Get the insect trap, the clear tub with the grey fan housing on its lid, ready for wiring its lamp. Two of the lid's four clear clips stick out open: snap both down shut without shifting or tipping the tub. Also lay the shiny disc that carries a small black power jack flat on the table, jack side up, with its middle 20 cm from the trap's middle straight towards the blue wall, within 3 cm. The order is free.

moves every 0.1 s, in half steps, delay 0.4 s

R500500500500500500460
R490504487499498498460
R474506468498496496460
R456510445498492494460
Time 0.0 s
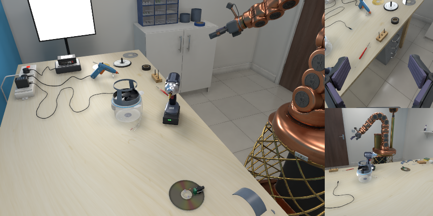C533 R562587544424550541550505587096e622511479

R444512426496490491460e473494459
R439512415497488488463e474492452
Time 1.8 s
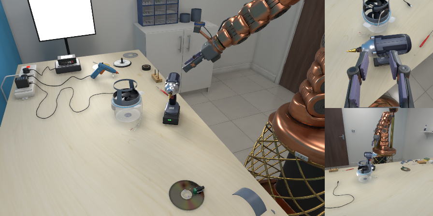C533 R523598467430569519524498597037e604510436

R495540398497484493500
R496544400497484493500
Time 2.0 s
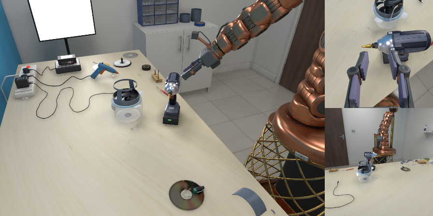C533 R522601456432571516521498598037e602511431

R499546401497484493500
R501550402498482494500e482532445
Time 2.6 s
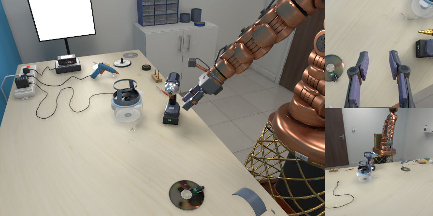C533 R520614424436577504506499600037e597518412

R513562410498478501500
R516564411498476501500
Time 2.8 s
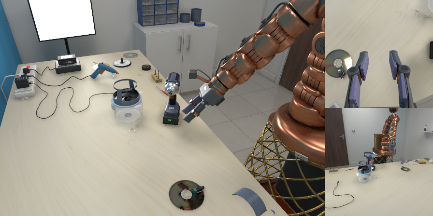C533 R520620414437577499499500600037e595522405

R520564416500474500500
R521560424500476500500e518572439
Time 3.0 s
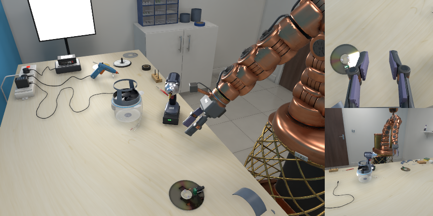C533 R521627404438578494491500600037e594528397

R520552433499478503500e521566450
R518542449499482503500
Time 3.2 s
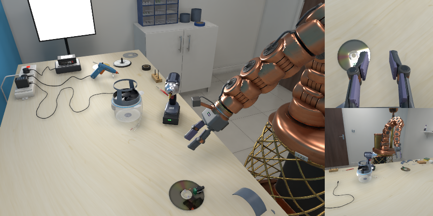C533 R522633394438578489483500599037e596536387

R516530465498486501500
R510516481e501514491
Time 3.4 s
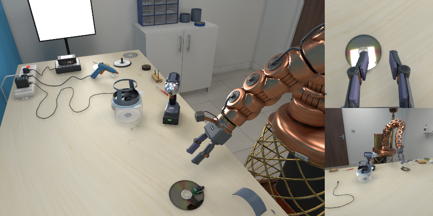C533 R524640385439578484474500597037e598544379

R504508494e495502498
Re494498502
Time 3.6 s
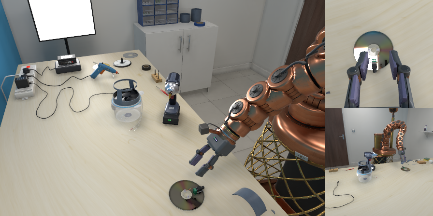C533 R527646378439577479467499594037e600551373

hold
hold
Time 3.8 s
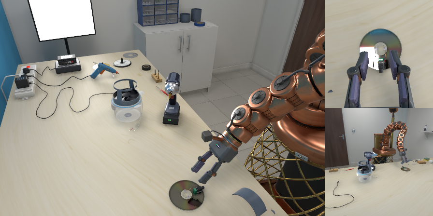C533 R528648375440576476463500593037e602556370

R502524506501500497500e481506501
R505550511503500497500e463520500
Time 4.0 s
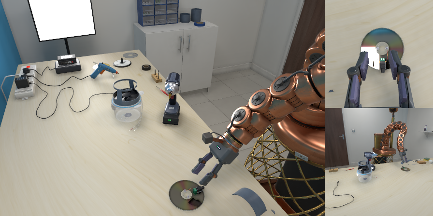C533 R528649374440577476463500593037e602556370

R505560513502502495500e464530497
R506554510e477538492
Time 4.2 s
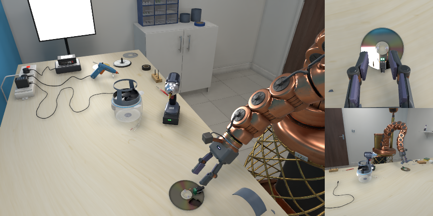C533 R528649374440577476463500593037e602556370

R505546507501500497500
R502536504
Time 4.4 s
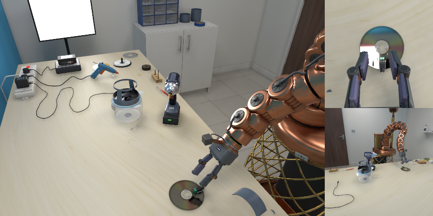C533 R529652375441577476463500593037e600557370

R500518500
R500506500
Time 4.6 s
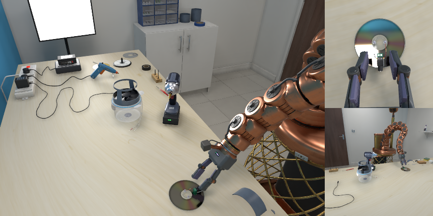C533 R529658376442578477464500593037e596560370

hold
R500500500500500500463
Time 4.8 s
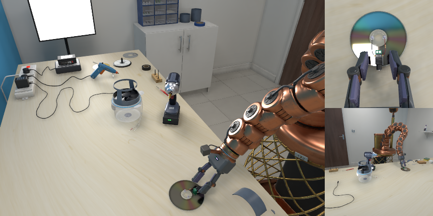C533 R530663377442579478464499593037e595565368

hold
hold
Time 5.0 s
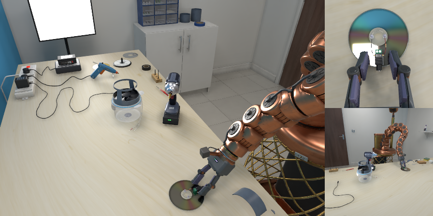C533 R530665377442579478463500593037e595568368

hold
hold
hold
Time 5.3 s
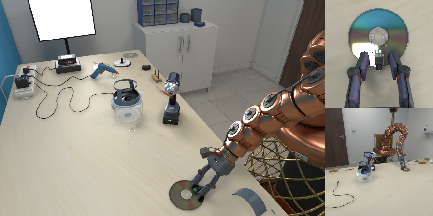C533 R530665377442579478463500593037e595568368

hold
hold
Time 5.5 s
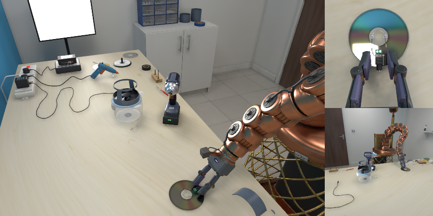C533 R530665376442579478463500593025e595568368

R499496503
R493474505
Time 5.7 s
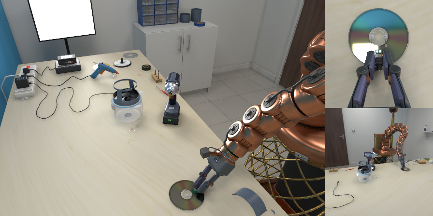C533 R530665377442579478463500593014e595568368

R489452509
R489446509
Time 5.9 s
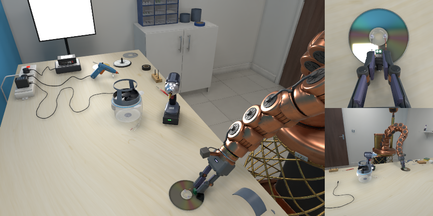C533 R530665377442579478463500593013e595568368

R492456506
R495474504
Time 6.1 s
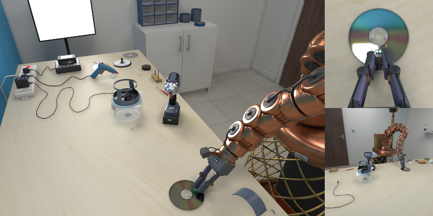C533 R530665377443579478463500593013e595567368

R497490503
hold
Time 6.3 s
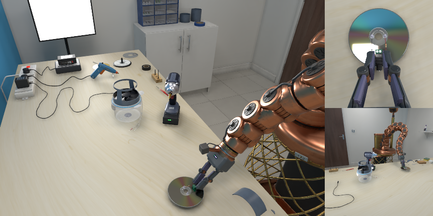C533 R528658378443579478463500593013e594559372

hold
R500500500
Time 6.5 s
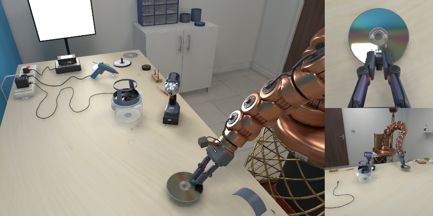C533 R527654378443579478463500593013e594555373

R486500512500504500500
R460500534500510500500
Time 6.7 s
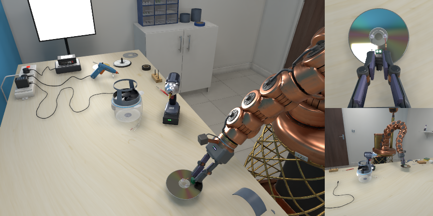C533 R527653378443579478463500593013e594555374

R437500552500514500500
R423498560498516501500
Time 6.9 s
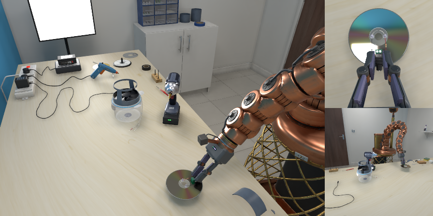C533 R527653378443579478463500593013e594555374

R416496565498518501500e421492556
R415498572499520503500e421496560
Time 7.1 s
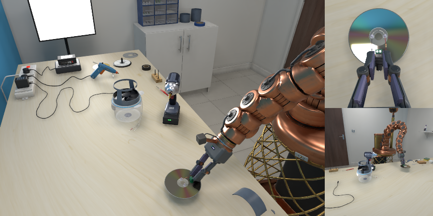C533 R525654380442579479465499594013e593555374

R414496570499520503500
R416500573501522502500
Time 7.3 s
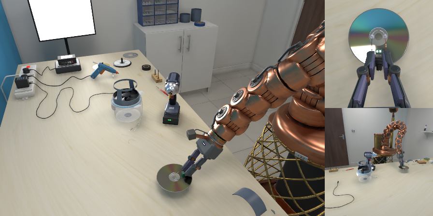C533 R515654388442579483472500596013e582554381

R414498570499520503500
R416498569501520502500
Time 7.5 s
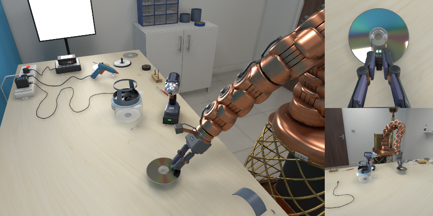C533 R509653394441580486477500597013e577553384

R415494567500520504500
R415498567500520504500
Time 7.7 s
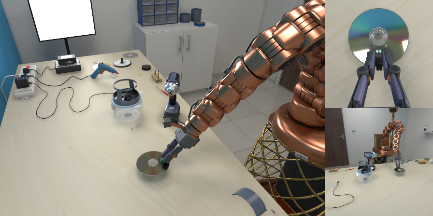C533 R499653401440580490484500599013e568552392

R415498567501520502500
R413496568501520502500
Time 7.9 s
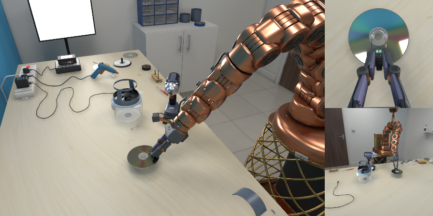C533 R488653410440580496493500600013e557552403

R416498569501520502500
R412496566500520504500
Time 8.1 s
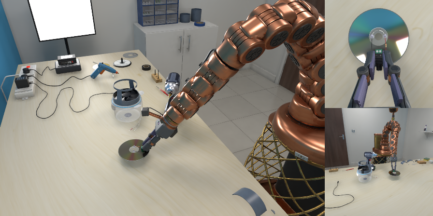C533 R479653418439580500500500600013e550553411

R412494564500520504500
R412494566502520504500
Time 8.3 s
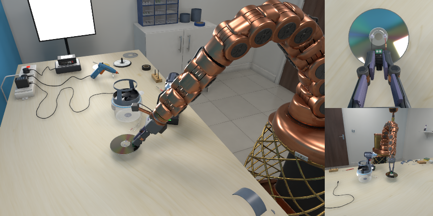C533 R470653426440580505508500600013e543554419

R412492566504520505500
R410492565502520506500
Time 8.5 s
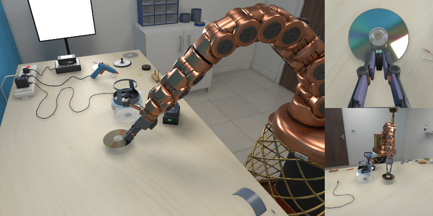C533 R463653431441580507513500599013e540556423

R416492565502520506500
R427494560504518505500e457552517
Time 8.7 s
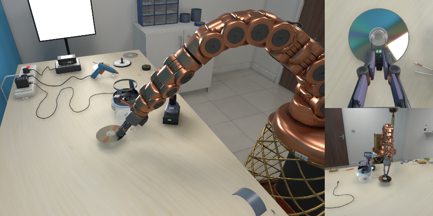C533 R454654438441580511520501598013e534559430

R435498552503514503500
R443500541502510504500
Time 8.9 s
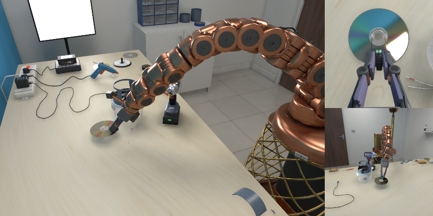C533 R446653446442580516526500596013e530563435

R456506529502510504500
R468506526502508504500
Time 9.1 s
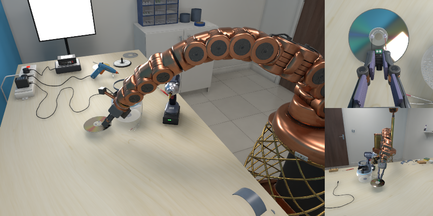C533 R436653454444580521535500594013e523571438

R469510524501506502500
R471510525501506502500
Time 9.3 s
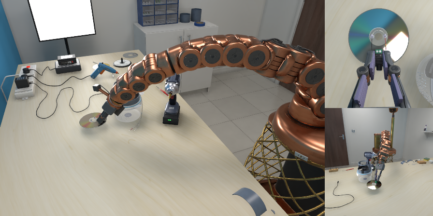C533 R430653458445580523538499592013e519578440

R476526516
R487546505502502504500
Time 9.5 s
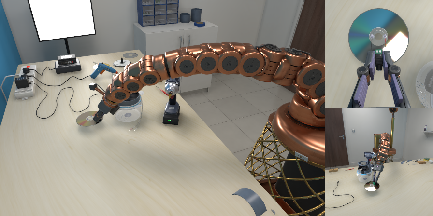C533 R426654461445579525541499591013e517583441

R494552502
R499542498
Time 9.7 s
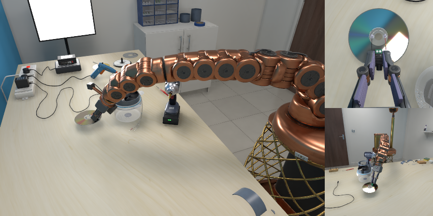C533 R423655464446580527543499590013e516590442

R501526497
R501508497500500500518
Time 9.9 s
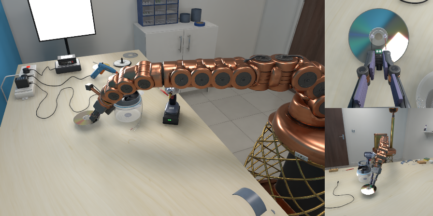C533 R422657465445579527544499590013e515593443

hold
R499504498
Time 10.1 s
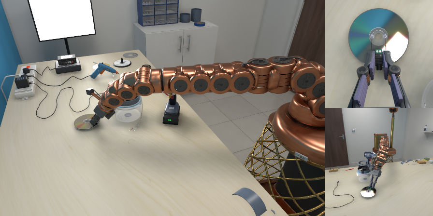C533 R422664465445579528544499590013e515601442

hold
hold
